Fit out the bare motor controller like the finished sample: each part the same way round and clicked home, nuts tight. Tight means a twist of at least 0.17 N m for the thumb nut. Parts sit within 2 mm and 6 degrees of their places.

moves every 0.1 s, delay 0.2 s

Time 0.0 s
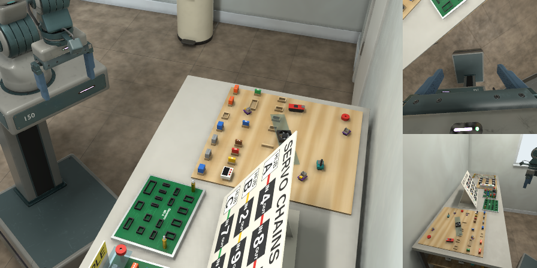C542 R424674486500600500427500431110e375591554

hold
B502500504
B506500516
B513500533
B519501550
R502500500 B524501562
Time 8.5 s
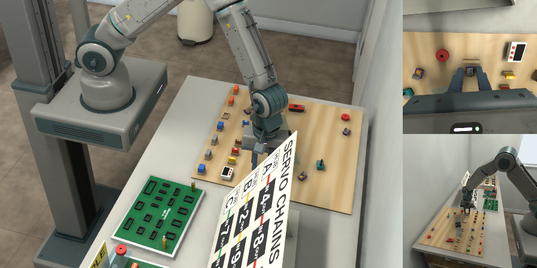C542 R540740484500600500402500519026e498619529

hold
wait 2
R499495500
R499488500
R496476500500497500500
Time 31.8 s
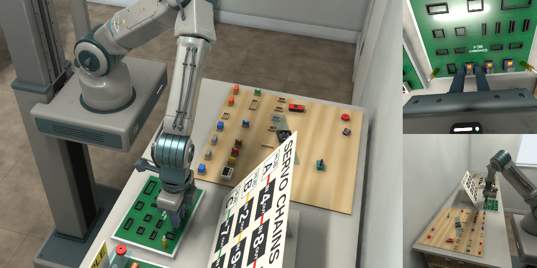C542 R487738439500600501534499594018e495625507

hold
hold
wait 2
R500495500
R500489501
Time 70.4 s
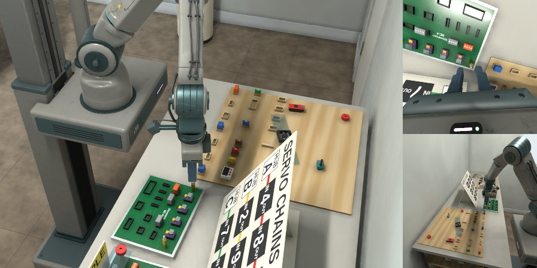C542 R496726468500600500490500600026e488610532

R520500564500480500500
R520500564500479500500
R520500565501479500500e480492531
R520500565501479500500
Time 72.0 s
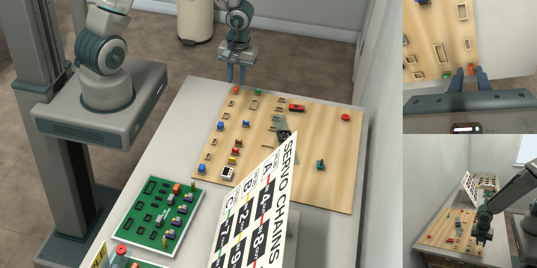C542 R527731570500600500405500532026e470606579

hold
hold
hold
hold
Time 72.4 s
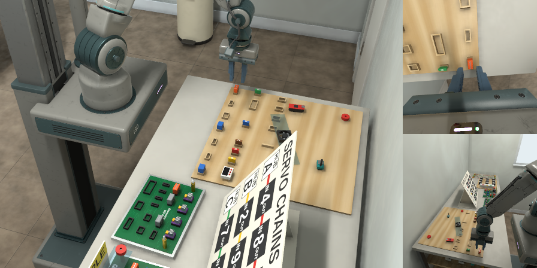C542 R528732572500600501404500529026e471606580

hold
R500504499499500501500
R499509499
R499515499
R499517499
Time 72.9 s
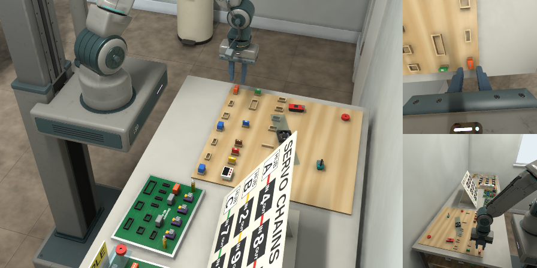C542 R528732572500600500404500529026e471607580

R500516499
R500512499
R500506500
hold
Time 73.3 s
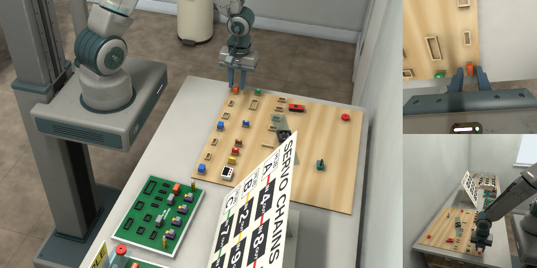C542 R528739572499600500404499529026e476610582

hold
R500500500500500500474
hold
hold
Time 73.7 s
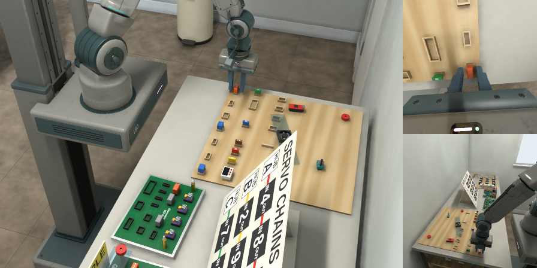C542 R528740572499600500404499529026e477611582

hold
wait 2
R500495499
R499488499
R498476496
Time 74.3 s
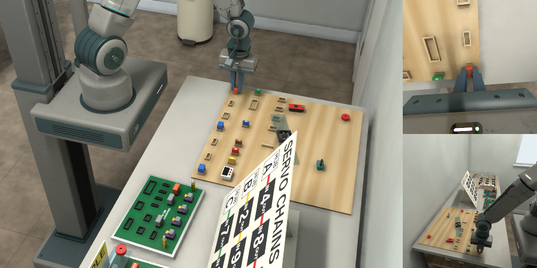C542 R528740572499600500404499529011e477611582

R496468490e478484492
R491470476
R485479461
R480490448
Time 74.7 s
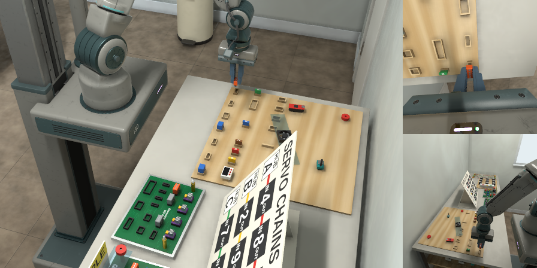C542 R527730569500600500404500529011e471606579

R477497441500501500500
R476500439
R476500438499501500500
R476500438
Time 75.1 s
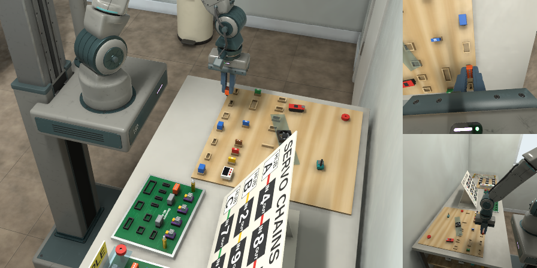C542 R518726548500600501405500530011e466600568

R476500439
R476500439499501501500
R476500439
R476500439
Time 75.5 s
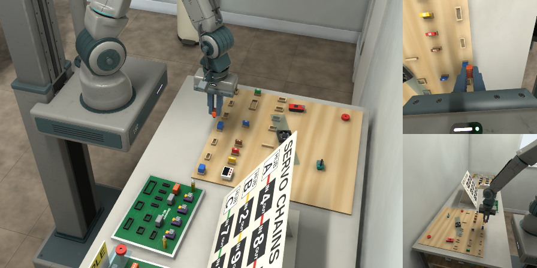C542 R509726522500600500405500530011e466597555

R476500438
R476500438500501500500
R476500439e514508472
R476499439
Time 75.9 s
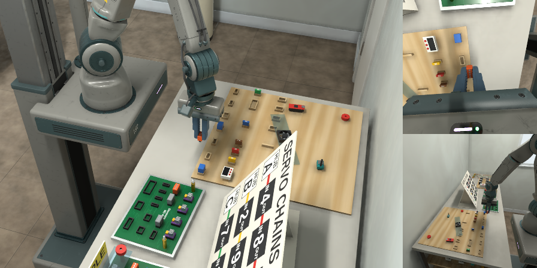C542 R500726500500600500405500531011e469598544

R476499439
R476500438499501501500
R476500439
R476500439
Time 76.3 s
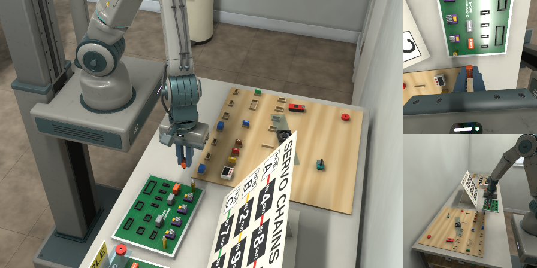C542 R489726472500600501405500532011e474601530

R476500439
R477504441
R479509445499501500500
R483516457
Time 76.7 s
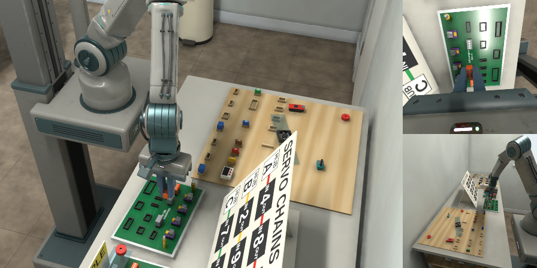C542 R480726449499600500405499533011e478608514

R488520470
R494517484
R498510494
hold
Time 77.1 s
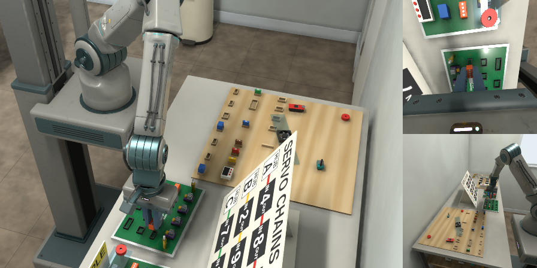C542 R473733430499600500406499534011e479617498

hold
hold
hold
R500500502501500499500
R501501503
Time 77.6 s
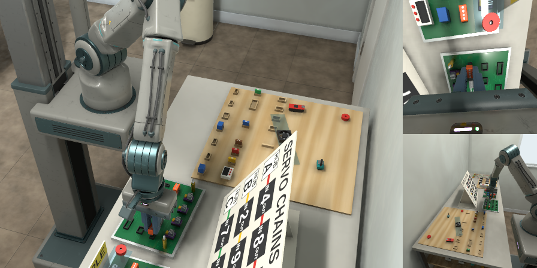C542 R473734429499600500406499534011e479618496

R500505502
R500509501
R501508501
R502504501
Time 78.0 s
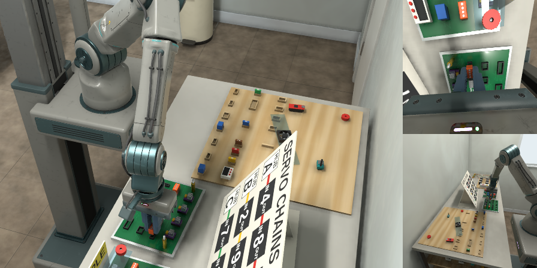C542 R473736430500600501406500534011e479618496

R501501500
R500501498
R499502498
R498502499
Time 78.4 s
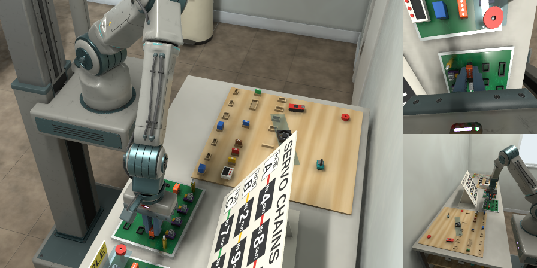C542 R473737430500600500406500534011e479619495

R499502501
R499503502
R500505501
R501507500
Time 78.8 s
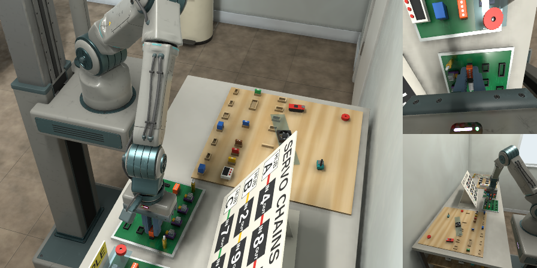C542 R473737430500600500406500533011e479619495

R500508500
R500511499
hold
hold
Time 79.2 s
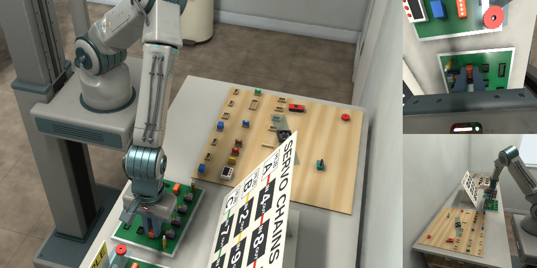C542 R473739430500600500406500534011e479620494

R500505500e505504500
R500501500500500500510e504502502
R500500500500500500507e502500501
Re500499500
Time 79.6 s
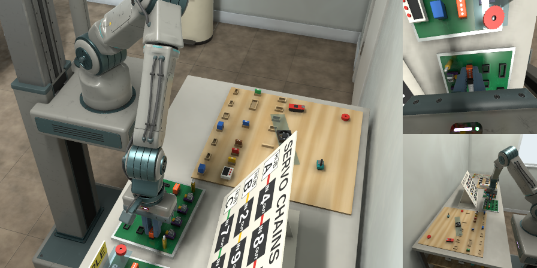C542 R473739430500600500406500534011e480620494

hold
hold
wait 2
R501494500
R501488500
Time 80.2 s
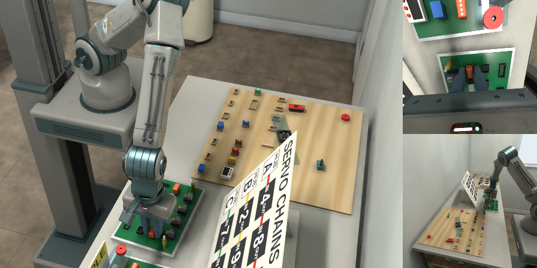C542 R473739430500600500406500534018e480620494

R502477503
R506470508500500500540
R516474521500499500540
R525484533500499500540
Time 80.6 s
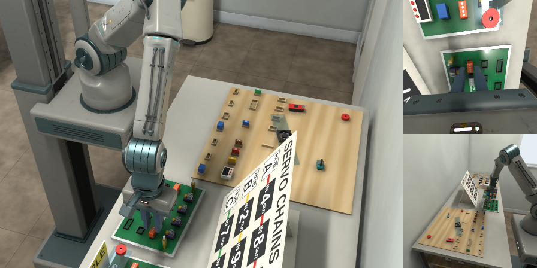C542 R474732431501600500406500534018e479618497

R532493544500498501512
R536498549
R538500552501498500500
R539500551
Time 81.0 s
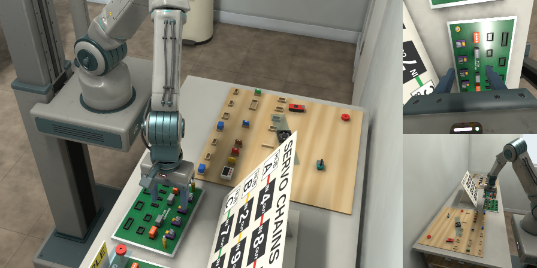C542 R484726445500600500405500532062e479610510

R539500551501498500500
R539500552500498500500
R539500552500498500500
R540499551500498499500
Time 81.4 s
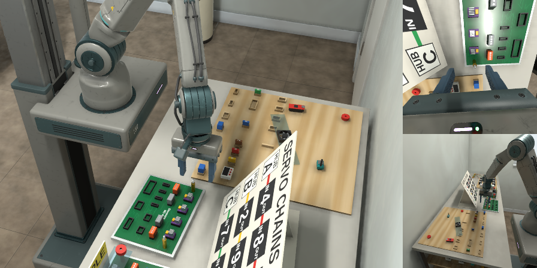C542 R498726464500600501405500530062e481606525

R541500550501498499500
R541500550501498500500e507503531
R541500549500498500500e509505532
R542500549500498500500
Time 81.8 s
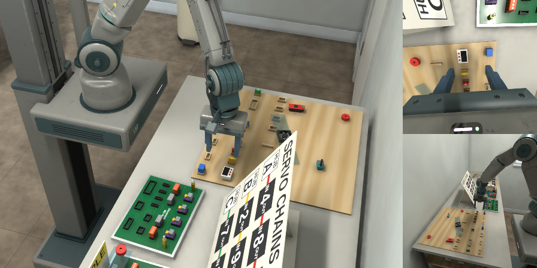C542 R516726488500600501404500527062e482605538

R543499548500498500500
R543500547501497500500
R544500547
R544501547500498499500
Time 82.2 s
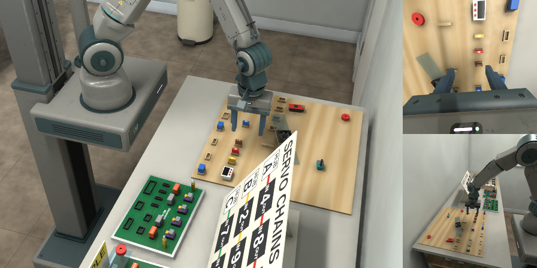C542 R534726508499600500403500524062e486607551

R544503547500498499500
R544506547500498500500
R544509547501498500500
R544512546500498499500
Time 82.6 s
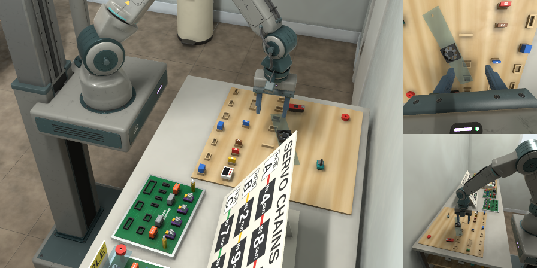C542 R552726528500600500402500521062e491613561

R539512541500498499500e518527521
R532510534
R521507522501499500500
R511503511
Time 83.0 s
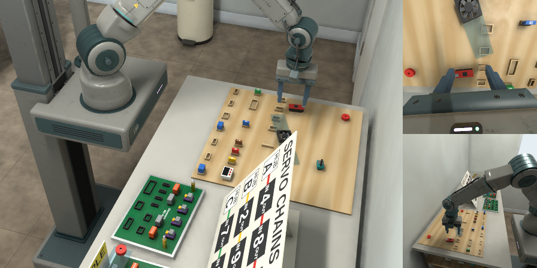C542 R569731546500600500402500518062e499623570

R504501504
hold
hold
hold
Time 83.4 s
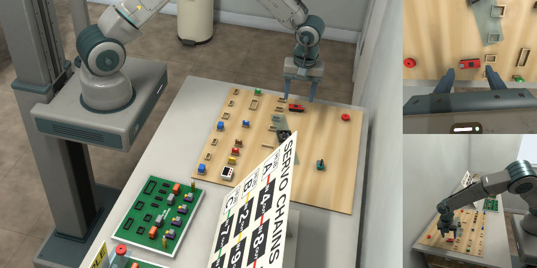C542 R573733550499600501402499518062e502628573

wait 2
R500504499
R499509498499499500500
R499515498
R499518498
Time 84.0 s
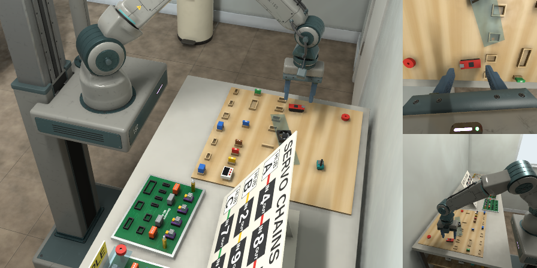C542 R573734550500600501402500518062e502628572

R499517498
R499512499
R500506500
hold
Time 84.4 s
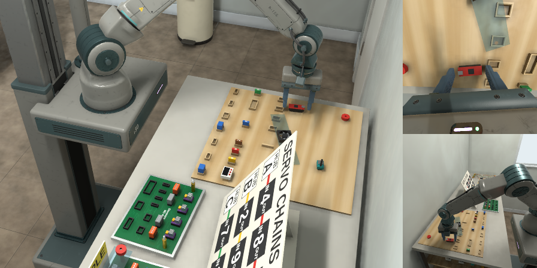C542 R573740549500600500401500517062e504631573

hold
R500500500500500500460
R500500500500500500460
R500500500500500500460
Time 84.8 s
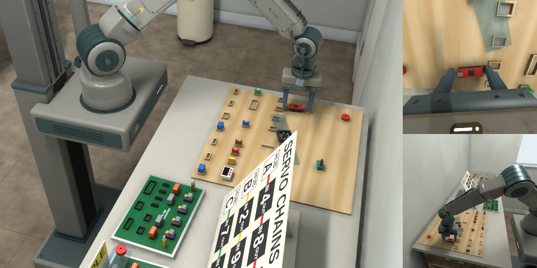C542 R573741549500600500401500517062e505632573

R500500500500500500490
R500500500500500500490
R500500500500500500490
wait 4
R500495500
R499488500
R496478497500499500500
R491473493500497500500
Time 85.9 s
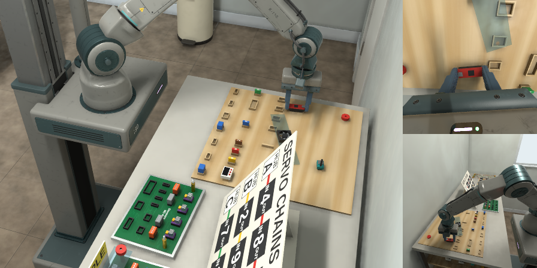C542 R573741549500600500401500517048e505632573

R480478483500492500500
R467488474500488500500
R456496465500484500500
R451499461500481501500
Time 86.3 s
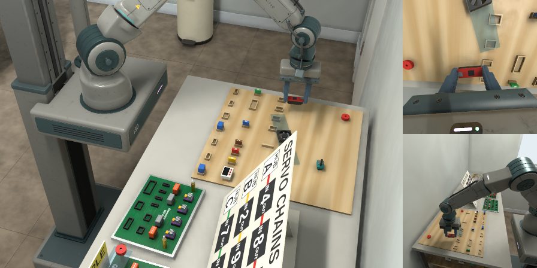C542 R571732548500600500401500514048e500624571

R448500459500480501500
R448500459500480501500
R447499459500480500500
R447500459500480501500e479482473
